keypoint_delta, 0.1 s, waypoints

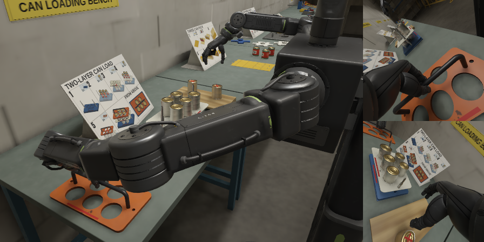R 148 348 1187, 0 100 0, -100 0 -9, 62, tips 13 2 104, 20 77 105, 5 76 105, -8 34 55, -18 32 50. L -243 531 587, -1 100 0, -49 -1 -87, 3, tips 13 -29 105, 18 -45 106, 4 -44 106, -11 -44 103, -23 -48 92. Base. Camera 587, 0 49 87, 100 1 0

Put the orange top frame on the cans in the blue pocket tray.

R500500500505500499495500500t500500500i500500500m500500500l500500499 L499480500504501504499501496t504464482i498521491m500507496r501504498l500502499 B500500500
